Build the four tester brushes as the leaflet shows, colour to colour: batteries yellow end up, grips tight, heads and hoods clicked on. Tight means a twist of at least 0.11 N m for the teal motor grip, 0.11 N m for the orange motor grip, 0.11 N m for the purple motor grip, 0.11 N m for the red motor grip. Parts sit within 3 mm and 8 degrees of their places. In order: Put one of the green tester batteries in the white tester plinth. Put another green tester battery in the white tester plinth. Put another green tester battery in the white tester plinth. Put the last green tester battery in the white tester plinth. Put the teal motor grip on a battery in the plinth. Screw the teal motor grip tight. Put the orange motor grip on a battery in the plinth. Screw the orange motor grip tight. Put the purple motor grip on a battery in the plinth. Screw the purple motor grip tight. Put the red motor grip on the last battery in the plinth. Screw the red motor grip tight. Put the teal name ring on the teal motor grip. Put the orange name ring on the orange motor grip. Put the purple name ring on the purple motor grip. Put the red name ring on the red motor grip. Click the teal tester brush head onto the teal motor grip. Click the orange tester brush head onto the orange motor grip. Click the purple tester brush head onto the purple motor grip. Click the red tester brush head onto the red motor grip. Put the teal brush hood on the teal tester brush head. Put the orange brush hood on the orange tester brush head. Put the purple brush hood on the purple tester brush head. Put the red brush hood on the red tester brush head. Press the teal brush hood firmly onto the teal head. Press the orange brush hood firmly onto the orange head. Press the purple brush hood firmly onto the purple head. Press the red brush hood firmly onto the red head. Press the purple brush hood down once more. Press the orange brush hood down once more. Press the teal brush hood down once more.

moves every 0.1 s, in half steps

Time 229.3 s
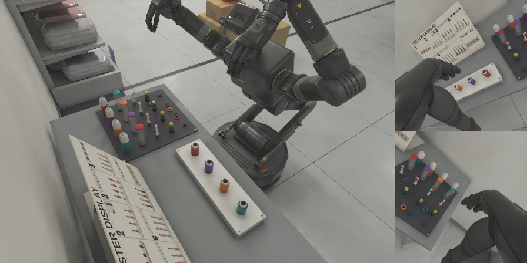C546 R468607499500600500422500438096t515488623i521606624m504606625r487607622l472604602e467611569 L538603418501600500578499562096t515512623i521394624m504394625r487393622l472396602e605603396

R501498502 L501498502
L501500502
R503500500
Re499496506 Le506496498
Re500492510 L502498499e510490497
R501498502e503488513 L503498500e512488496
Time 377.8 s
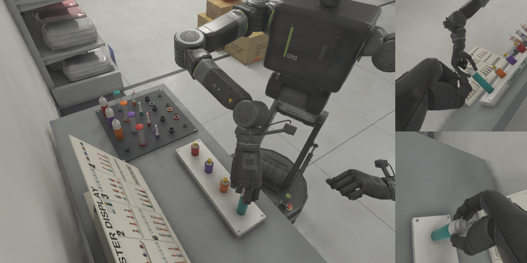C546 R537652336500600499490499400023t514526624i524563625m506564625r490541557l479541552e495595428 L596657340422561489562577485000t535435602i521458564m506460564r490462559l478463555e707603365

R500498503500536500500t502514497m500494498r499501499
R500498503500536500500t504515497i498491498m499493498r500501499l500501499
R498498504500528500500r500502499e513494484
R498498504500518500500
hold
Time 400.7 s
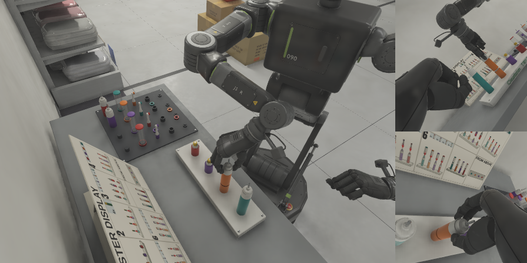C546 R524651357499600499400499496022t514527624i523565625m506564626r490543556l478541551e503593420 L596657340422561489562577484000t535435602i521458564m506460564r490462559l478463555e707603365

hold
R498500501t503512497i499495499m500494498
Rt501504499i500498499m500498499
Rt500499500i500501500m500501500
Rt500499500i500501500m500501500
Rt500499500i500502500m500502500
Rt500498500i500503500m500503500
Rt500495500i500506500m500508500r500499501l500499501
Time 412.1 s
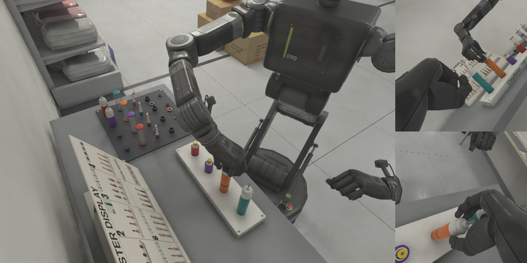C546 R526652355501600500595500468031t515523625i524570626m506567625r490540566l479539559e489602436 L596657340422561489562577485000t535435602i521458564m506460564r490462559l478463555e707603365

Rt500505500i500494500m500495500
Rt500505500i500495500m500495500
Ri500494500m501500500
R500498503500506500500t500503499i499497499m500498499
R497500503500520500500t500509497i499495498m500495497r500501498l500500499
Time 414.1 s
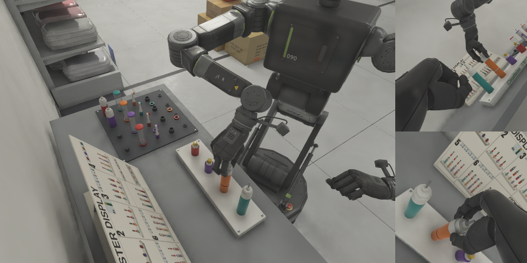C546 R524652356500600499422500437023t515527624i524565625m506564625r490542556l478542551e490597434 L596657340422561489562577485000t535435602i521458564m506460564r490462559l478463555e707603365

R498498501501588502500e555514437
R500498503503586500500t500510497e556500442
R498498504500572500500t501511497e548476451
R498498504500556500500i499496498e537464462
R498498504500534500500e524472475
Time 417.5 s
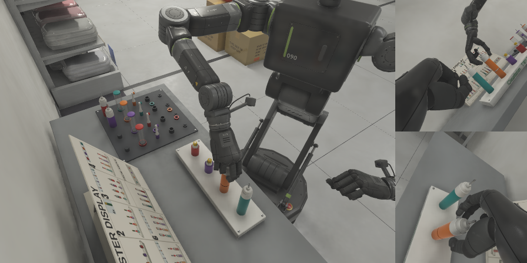C546 R525652355500600500536501407041t515519624i524575625m506575625r490540566l479539559e482585446 L596657340421561489562577485000t535435602i521458564m506460564r490462559l478463555e707603365

R497496500499432498500e500548497
R498498501500426500500e508580488
R500500503500416500500e521582472
R500498503499414498500
R500498503499426498500
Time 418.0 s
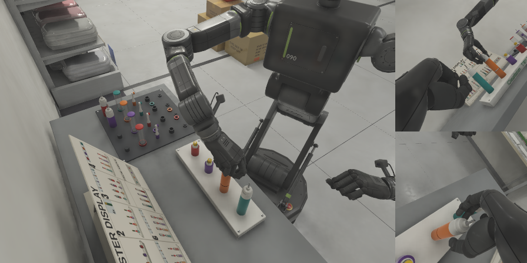C546 R526652355501600500588499452041t515519624i524575625m506575625r490540566l479539559e485601441 L596657340422561489562577485000t535435602i521458564m506460564r490462559l478463555e707603365

R500498503500446500500
R500498503500472500500
R500498503
R500500503498500501500
Rt500504500i500497500m500496500
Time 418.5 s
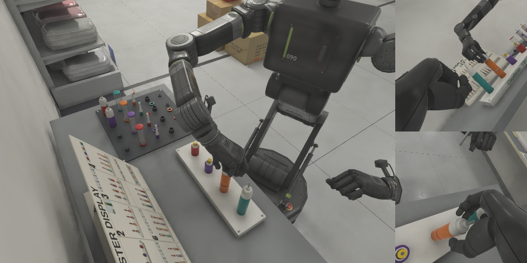C546 R526652355501600500595499468041t515519624i524575625m506575625r490540566l479539559e489602436 L596657340422561489562577485000t535435602i521458564m506460564r490462559l478463555e707603365

Ri500496500m500495500
Rt500504500m500495500
Rt500504500i500496500m500495500
Ri500496500m500495500
Rt500503500m500495500
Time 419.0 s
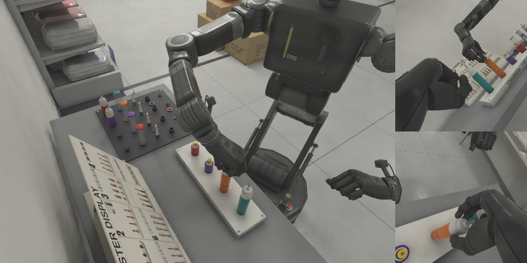C546 R526652355500600500595500468027t515525624i523568625m506566625r490540566l479539559e489602436 L596657340422561489562577485000t535435602i521458564m506460564r490462559l478463555e707603365

Rt500503500i500496500m500495500
Rt500504500m501500500
R498498504500506500500t500499500i500496500
R497498503500522500500t500501500i500501500m500498499
R497498503500544500500t501506499i500499500m499494499r500500499
R497498503500566500500t501513497i499496499m499492498r500500497l500500498e471482544
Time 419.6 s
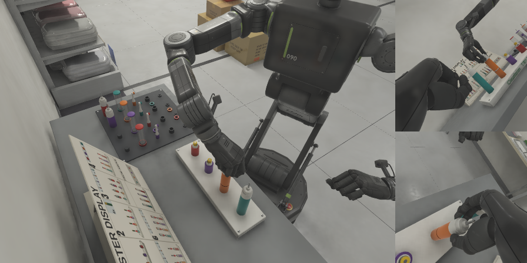C546 R525652355500600500586500448025t515526624i524566625m506565626r490540566l479539559e487602440 L596657340422561489562577485000t535435602i521458564m506460564r490462559l478463555e707603365

R498498504500578500500t502516496i499492498m500491497
R499498506500582500500r500500497l501500497
R500498503500580500500t501515496i499492498m500490496r500500497
R500498503500578500500l501500498
R501498504498576501500r500500497l500500498e497488505
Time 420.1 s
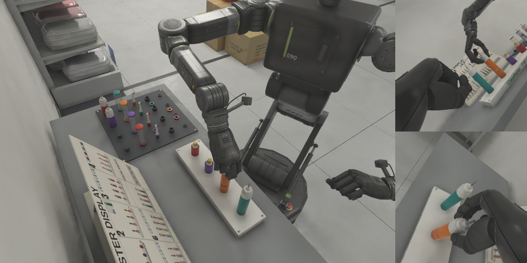C546 R525652355500600501531500405023t514528624i524565625m507565626r490540561l479539555e481594448 L596657340421561489562577485000t535435602i521458564m506460564r490462559l478463555e707603365

R500498503498580501500
R500498503500584500500t502515496r500501497l500500498
R500496503500586500500
R500496503498588501500r500501498l500501498
R500498503498588501500e533506445
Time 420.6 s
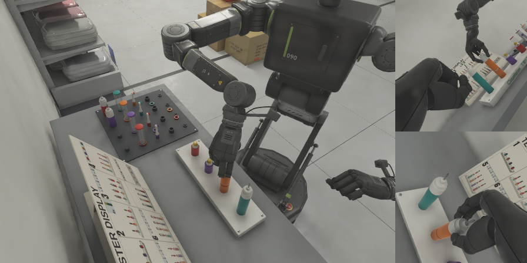C546 R524652356500600499457500410022t514528624i524565625m507565626r490541558l479540552e484596442 L596657340422561489562577485000t535435602i521458564m506460564r490462559l478463555e707603365

R500498500500586500500e539504437
R498496501501586502500r500501499l500501499e545508435
R498496501501586502500e551512435
R498496501501586502500e556512439
R500496503501586502500t503516496r500501499l500501499e556496442
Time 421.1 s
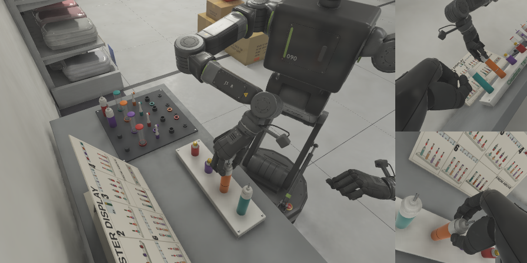C546 R524652357500600499406500465022t514527624i524565625m507564625r490542557l478541551e496599427 L596657340422561489562577484000t535435602i521458564m506460564r490462559l478463555e707603365

R500496503501574502500e549474450
R498496501501556502500e538464461
R498496501500532500500e522472477
hold
hold
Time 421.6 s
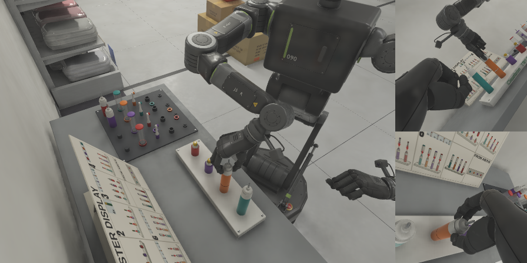C546 R524652357500600500400500499023t515527624i524565625m507564625r490543556l478542551e503593420 L596657340422561489562577485000t535435602i521458564m506460564r490462559l478463555e707603365

Rt502514496i499495498m499492497
Rt502510498i499497499m499495498
Rt501504499i500499500m500498499
Rt500499500i500500501m501500500
Ri500501500m501501500
Rt500499500i500502500m500502500
Rt500499500m500502500
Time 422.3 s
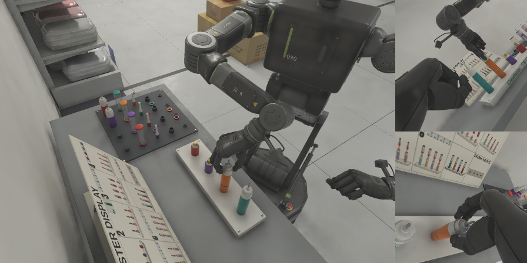C546 R524652357500600500400500499028t514524625i524567625m507566626r490543556l478542551e503593419 L596657340422561489562577484000t535435602i521458564m506460564r490462559l478463555e707603365

Rt500496500i500504500m500505500
Rt501493500i500508500m500509500r500497503l500499501
Rt501495500r500498506l501498505
Ri500504500r500499505l501497505
Rr500500503l501499505
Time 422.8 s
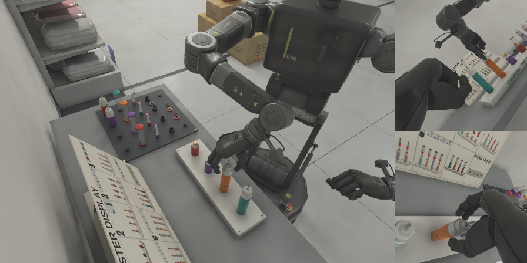C546 R524652357500600500400500499042t515518625i524575625m507575626r490541561l479539555e503593419 L596657340422561489562577485000t535435602i521458564m506460564r490462559l478463555e707603365

Rr500500502l500499504
Rr500500502l500500503
R500498503500492500500r500500502
R498500504500480500500r500500502l500500501
R497500503500464500500r500500502
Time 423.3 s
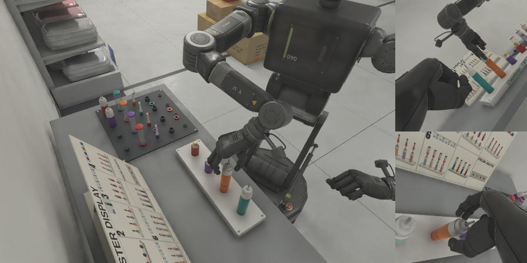C546 R524652357500600500401500489042t515518625i524575625m507575626r490540565l478539559e502593420 L596657340421561489562577485000t535435602i521458564m506460564r490462559l478463555e707603365

R498498501500452500500r500500502
R498498501500432500500e462482539
R500498503500410500500e447478556
R500498503500398500500e442480568
R500500503499392498500e443488572
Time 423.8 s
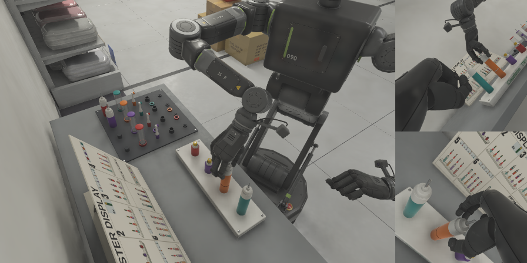C546 R524652356499600500434500425042t515518625i524575625m507575626r490540566l478539559e491589432 L596657340421561489562577485000t535435602i521458564m506460564r490462559l478463555e707603365

R498494501499392498500e451488573
R501498504499394498500e461492566
R500496503499406498500e474482547
R498502504499418498500e486482527
R499496498499426498500e493488516
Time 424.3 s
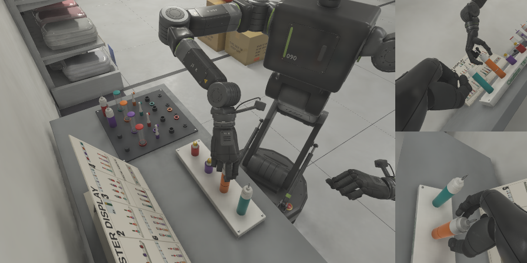C546 R524652356499600500513500401042t515518625i524575625m507575626r490540566l478539559e482585446 L596657340421561489562577485000t535435602i521458564m506460564r490462559l478463555e707603365

R497496500499430498500
R498498501499434498500
R498496501499434498500e500548497
R500498500500426500500e510580487
R498500501500414500500e522584470
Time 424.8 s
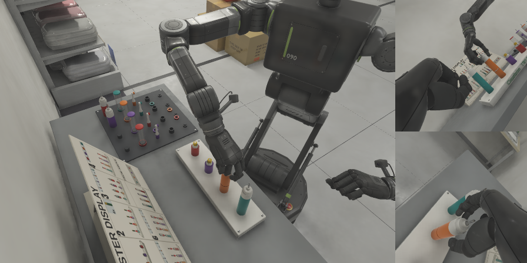C546 R525652355500600500570500428042t515518625i524575625m507575626r490540566l478539559e482594445 L596657340422561489562577485000t535435602i521458564m506460564r490462559l478463555e707603365

R498500501499414498500
R501498502499426498500
R501496502500448500500
R500498503500474500500
hold
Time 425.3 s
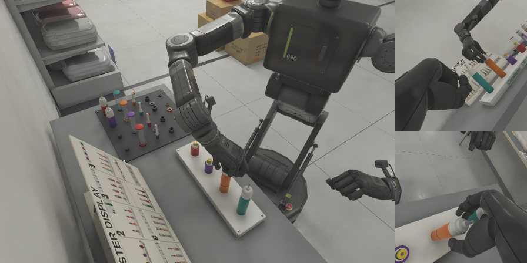C546 R526652355501600500595499468042t515518625i524575625m507575626r490540566l478539559e489602436 L596657340422561489562577485000t535435602i521458564m506460564r490462559l478463555e707603365

hold
Rt500505500i500495500m500495500
Rm500494500
Rt500505500i500495500m500494500
Rt500505500i500495500m500494500
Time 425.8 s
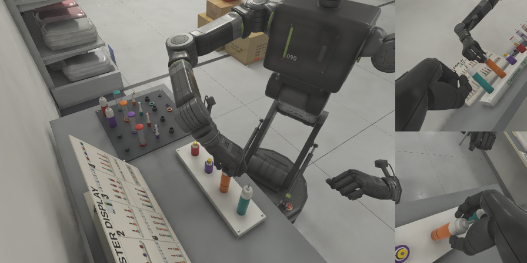C546 R526652355501600500595499468031t515523625i524569626m506569626r490540566l478539559e489602436 L596657340422561489562577485000t535435602i521458564m506460564r490462559l478463555e707603365

R500498503t500505500i500495500m500494500
Rt500505500i500494500m500494500
Rt500501500i500494500m500499499
Rt500505498i499498499m500497498
Rt501512497i499496498m500494497r500500497l501501498
Rt501514497i499495498m499493498
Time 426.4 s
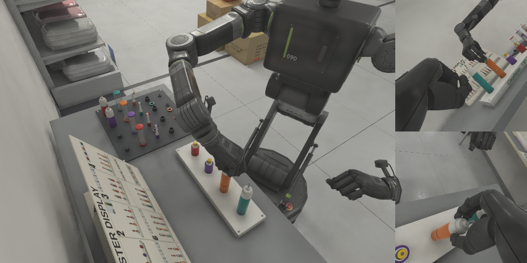C546 R526652355501600500595499468024t515527624i524565625m507565625r490540564l479540558e489602436 L596657340422561489562577485000t535435602i521458564m506460564r490462559l478463555e707603365

R500498503500506500500t501511497r500500497l501500497
R500498503500522500500r500500497l500500498
R500498503498542501500m500494498r500500497l500500498
R498498504498564501500r500500497l500500498e471482544
R498498504500578500500t501512498r500500497l500501498e470472545
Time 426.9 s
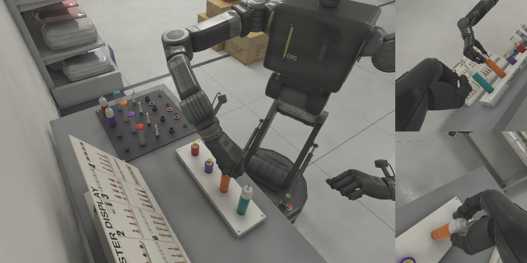C546 R525652355500600500577500437023t515527624i524565625m506565626r490540560l479540554e485601442 L596657340421561489562577485000t535435602i521458564m506460564r490462559l478463555e707603365

R498498504500582500500t501513497i499493498m500493497l500501498
R498498504500580500500t501515496m500492497r500501497l500501498
R498498504500576500500t502515496i499492498l500501498e491478515
R500498503500576500500m500491497e498490504
R500498503500578500500r499501499l500501499
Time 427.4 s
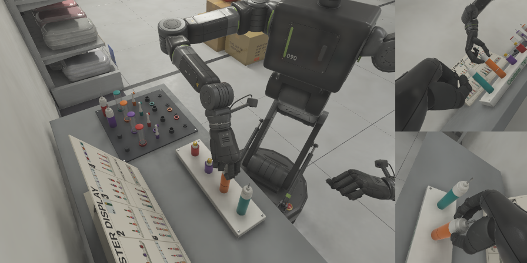C546 R524652355500600500518500402023t515528624i524565625m506565626r490541557l478542552e481594448 L596657340421561489562577485000t535435602i521458564m506460564r490462559l478463555e707603365

R500498503500584500500
R500498503500586500500
R498498501500588503500r500502499
R498498501500588503500e533506445
R498498501501588502500e539504437
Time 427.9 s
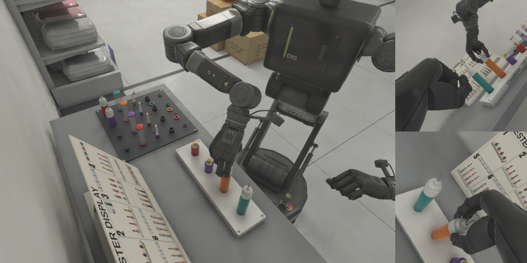C546 R524652356500600499444499417022t515528624i524565625m507565626r490543556l478542551e486597440 L596657340422561489562577485000t535435602i521458564m506460564r490462559l478463555e707603365

R498498501501586502500e546508436
R498498501501586502500e551512435
R497498503501588502500e556514439
R497498503503588500500e556498439
R498498501503572500500e549474450
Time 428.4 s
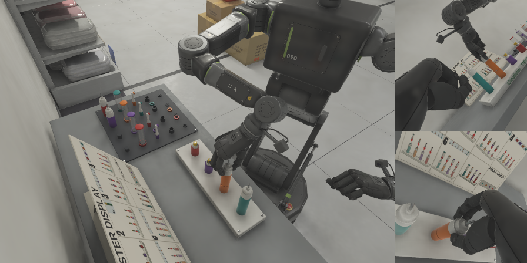C546 R524652357500600500402500480023t515527624i524564625m506564625r490543556l478542551e498598425 L596657340422561489562577485000t535435602i521458564m506460564r490462559l478463555e707603365

R498498501501554502500e538464461
R497496503501532502500e525474477
R497496503501514502500e511490488
Re505496496
hold
